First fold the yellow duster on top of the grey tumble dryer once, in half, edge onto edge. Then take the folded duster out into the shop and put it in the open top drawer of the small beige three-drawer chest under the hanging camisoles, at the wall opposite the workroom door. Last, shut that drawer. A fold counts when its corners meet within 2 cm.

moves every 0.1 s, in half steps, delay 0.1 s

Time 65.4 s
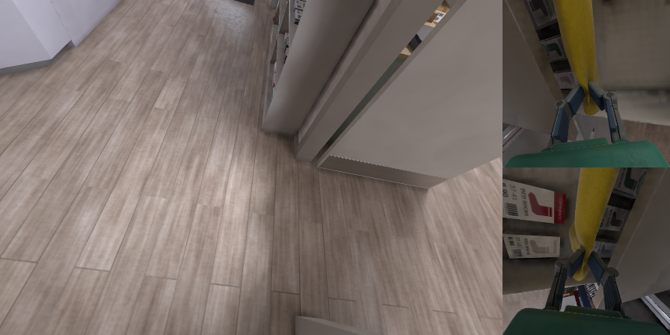C558 R000673185468595503406468510007e000552232 L000673130469595503594532491008e000557113

R504552501499500496500 L503552503
R511544502e503556503 L511546502500500498500
R523536501499498496500 L523540501497500497500
R535530500499498496500 L535536500
R543522498499500494500 L545532498499502496500
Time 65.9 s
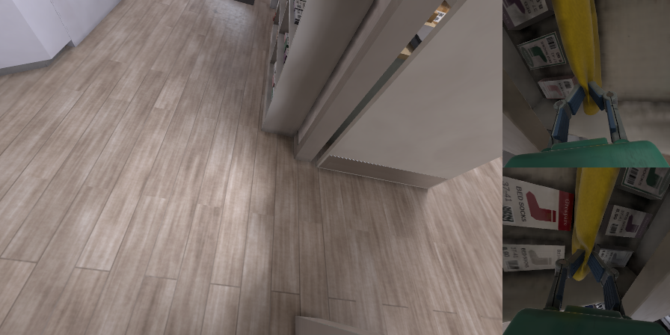C558 R000684184471596503405471510007e000562232 L000685130471596503595529491008e000568115

R549522497499500494500 L549530497499502494500
R550522496500498492500 L552530496498500490500
R553522498500498490500 L555528497498500490500
R552518496499500488500 L555526497499500488500e511520487
R552516496499500488500 L553524498499502488500e513522485
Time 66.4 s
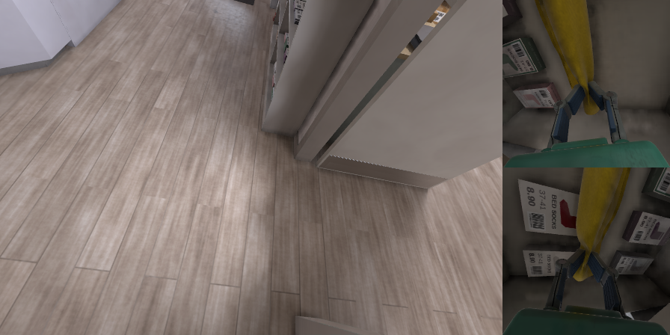C558 R000691183477597502403477510007e000567229 L000694129477597502597523490008e000570115

R550514496499500486500 L552526496499500486500e513526487
R545512498497500486500 L545526498497500486500e513528493
R537512499497500486500 L537528499497500486500
R527514502499500488500 L527528500497500488500
R513516501499498488500 L513526501500500490500
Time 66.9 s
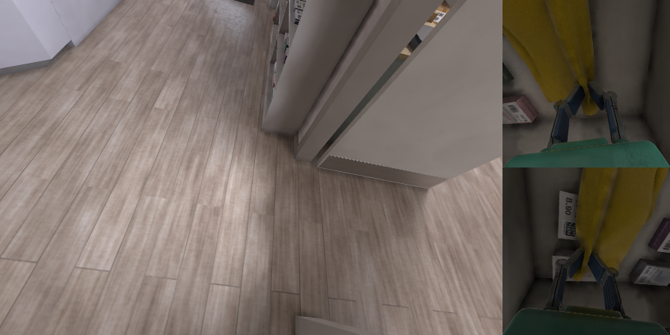C558 R000695182488599501401488510007e000571229 L000702128488599501599512490007e000575112

R502520501498500490500 L502524501500500490500
R495520503498500492500 L499520502498500492500
R495516505499500494500 L497514503499500494500
R497508505 L497506503
hold
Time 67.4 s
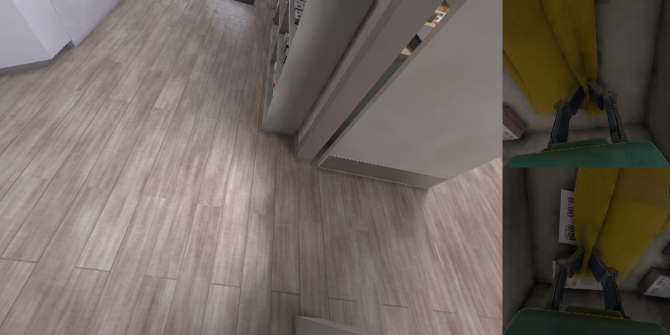C558 R000700182495600501401495510007e000578232 L000708128495600501599505490007e000585115

R500498502 L502498501498500500500
hold
hold
R509498502500500500514 L508498500500500500514
R515498501500500500522 L514498499500500500522
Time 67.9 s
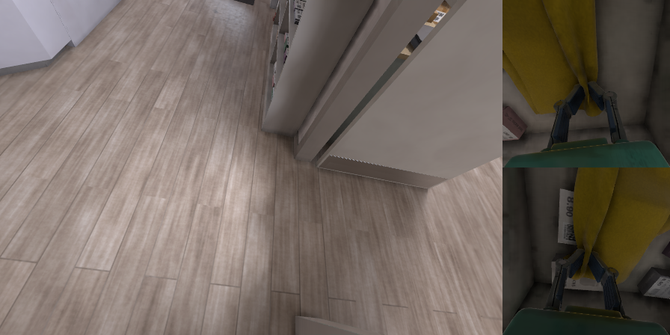C558 R000701182495600500401495510007e000578233 L000708128495600500599505490007e000585116

R516498500 L514498499
R513496501500500500529 L510496500500500500524
R511496502
R509498502500500500522 L502498501500500500504
R506496501e497510507 L499496502
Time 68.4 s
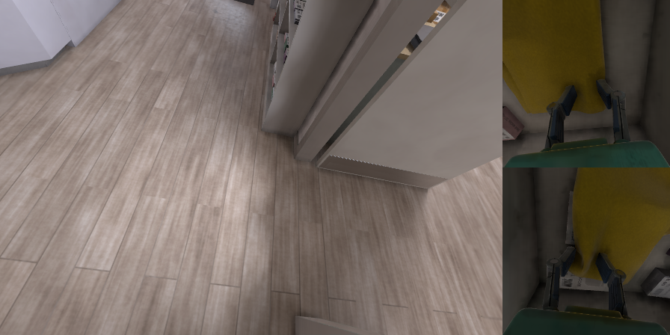C558 R000701182494600501401494510040e000577231 L000708128495600501599505490039e000584114

R504492501e496506507 L499492502
R503478503 L499478502
R500462502500500502500 L500462502499500502500
R500446502499500504500 L500446502499500506500
R502440501499500506500 L501436504500500508500
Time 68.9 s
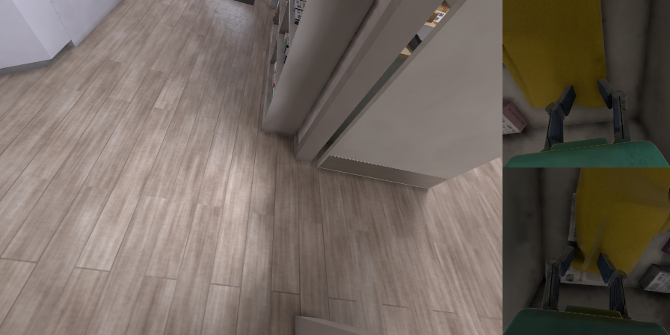C558 R000694182493600501401493510040e000571231 L000702128493600501599507490040e000577112

R500436502502500508500 L503430503500500508500
R500436502502502508500e493450497 L503430503501498506500e490434486
R502436501500504508500e484460512 L505428503501496506500e496434484
R502436501500506508500e485464514 L505426503502496508500
R502436500500506508500e493460504 L508424506502494510500
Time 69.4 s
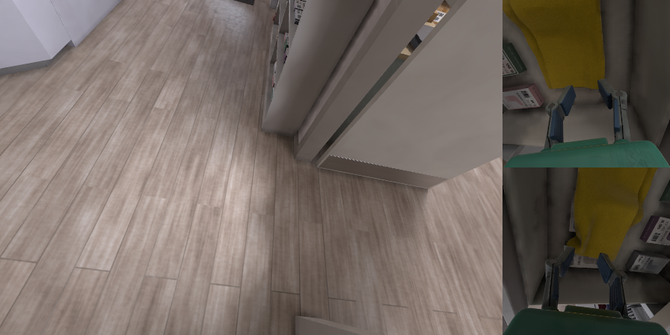C558 R000680182486599501402486512040e000559230 L000686128486599501599514492040e000560110

R504434499500508510500 L508422506502492510500
R506434499498510511500 L512418505502488510500e496416517
R508436498498512511500e505454495 L515418505504486509500e508420500
R508436498499514513500e497470507 L520416506505484511500e527432465
R508442498499516513500e496478509 L520420506505484511500e541450439
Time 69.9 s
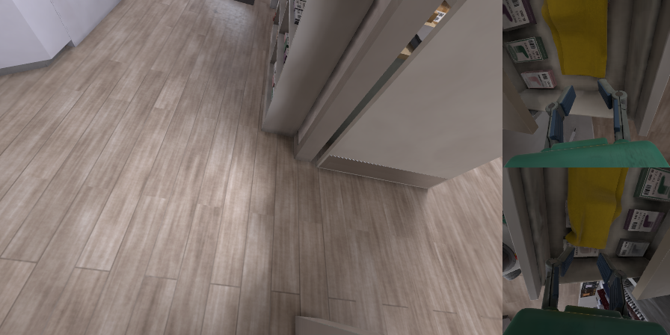C558 R000663181478597502405478520040e000545230 L000666128477597502597523502040e000537113

R506462499500512508500e497490505 L515448505504490507500
R502484500e499498502 L507478504
hold
L500500502
hold
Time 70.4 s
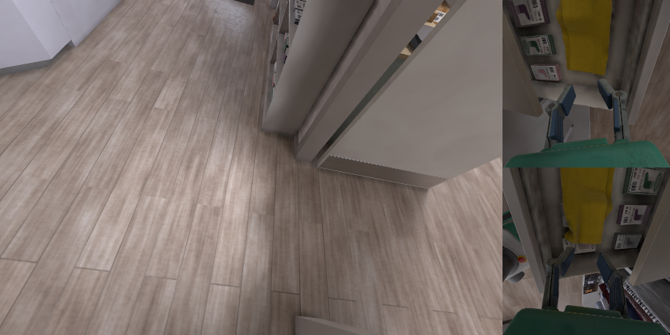C558 R000657180473596503408473527040e000542231 L000657129473596503596527508040e000530104

hold
hold
R501498504
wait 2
R500496502
hold
R508488506499502502500 L519498504502492501500
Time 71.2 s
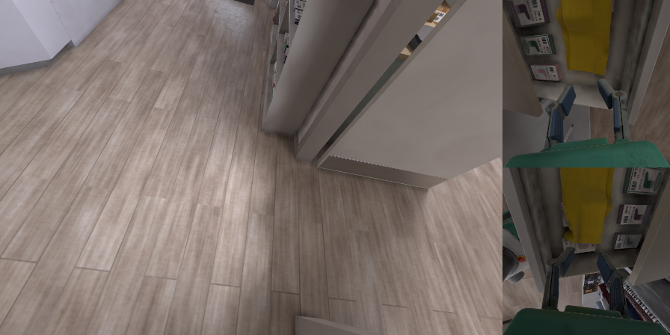C558 R000657180473596503407473527040e000542231 L000657129473596503596527508040e000530104

R521472518497508503500 L547498507507480503500
R533456525495512503500 L569500506509470504500
R537448528495516505500 L574500509511464504500
R538448530495518505500 L571502512513462503500
R536450531495518505500e504464507 L565504513513462503500
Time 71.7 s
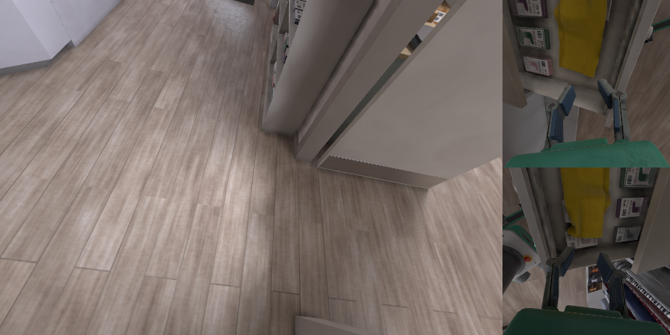C558 R000650185471596502411472535040e000534232 L000658130470595503592528528040e000537089

R536450532495516505500e501466512 L560506512513462503500
R538448532495516505500 L557506513513464503500
R538448532495518503500 L551508515513464501500
R538448532497518503500 L545508516513462501500
R531460526497514503500 L540512519512462499500
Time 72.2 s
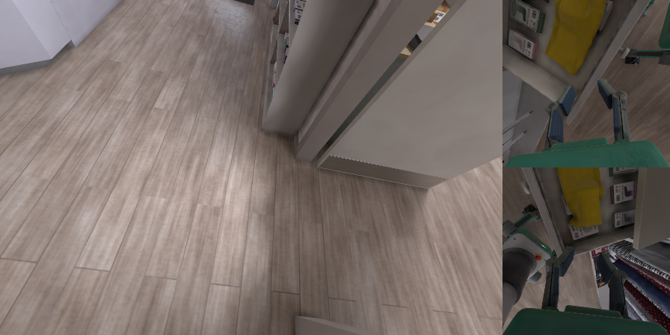C558 R000637192467594502418470549040e000524234 L000660133467594504576525559040e000550076

R515478513 L536518520512464499500
L532528521512464499500
L530538522514462499500
L528546524514462499500
L526550523514464499500
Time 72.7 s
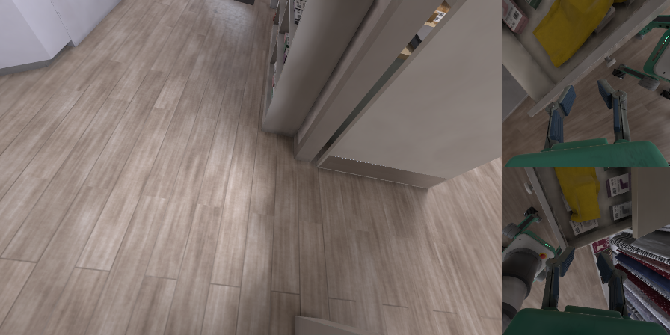C558 R000632195466594503422470555040e000520234 L000666138466594503552516584040e000564073

L522552522512464499500
L516554517512464499500
L499552513512466499500
L475548508512468499500
L457536508508476500500
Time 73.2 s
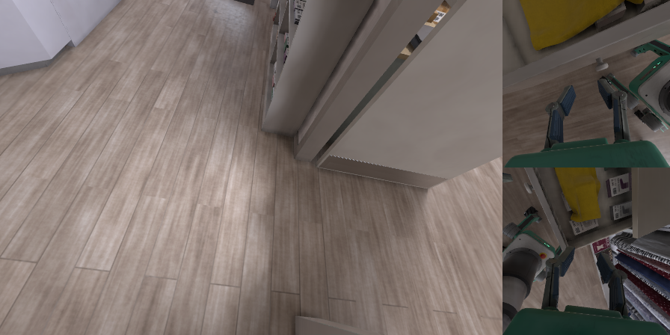C558 R000632195466594503422470555040e000520234 L000681142467594503522505597040e000581076

L450520508506486501500
L448504508
L446498507501498504500
L432496508
L426496507499500504500
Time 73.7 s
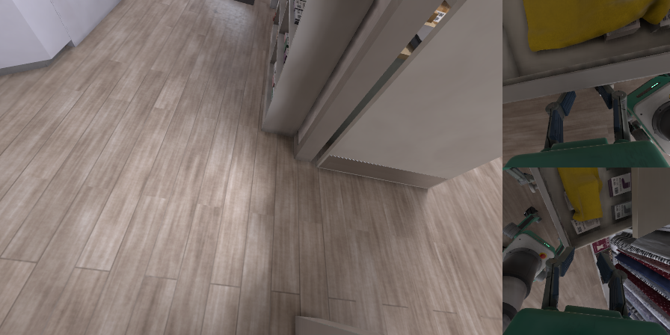C558 R000632195466594503422470555040e000520234 L000687144466594504510500600040e000585081

L418494509499500506500
L414494510500500508500
L408494511500500508500
L408494511500500510500
L408492511501500512500e473506533
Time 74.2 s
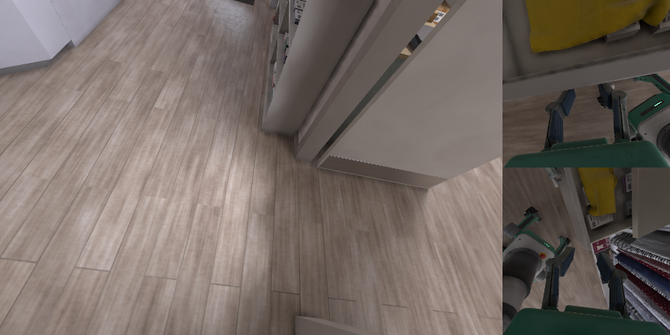C558 R000632195466594503422470555040e000520234 L000687146462593504510500600040e000584089

L412492511501500512500e473508535
L414492510502500510500e470506538
L416492510502500510500
L416492510
L420492509499500506500
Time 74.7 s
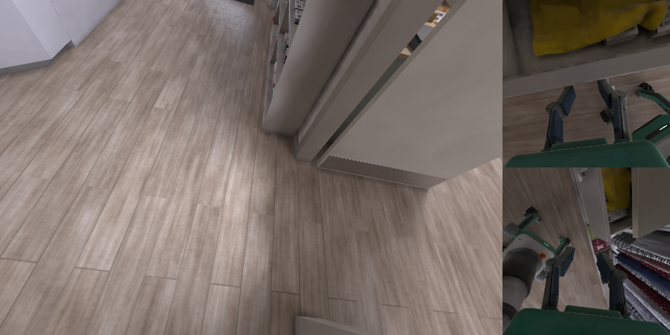C558 R000632195466594503422470555040e000520234 L000687148455589505510499600040e000585101

L426492509
L436492507
L448492506
L458492506
L464492504
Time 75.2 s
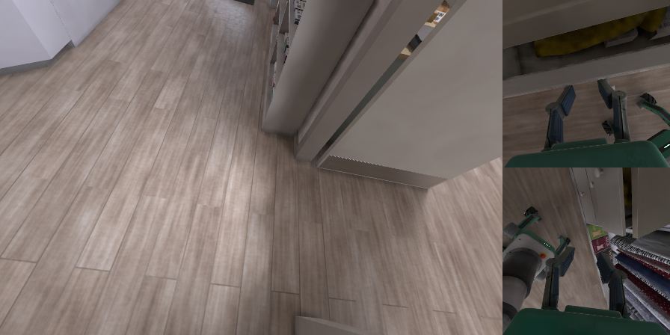C558 R000632195466594503422470555040e000520234 L000687149454589505510500600040e000585112

L470492505
L478492503
hold
hold
hold
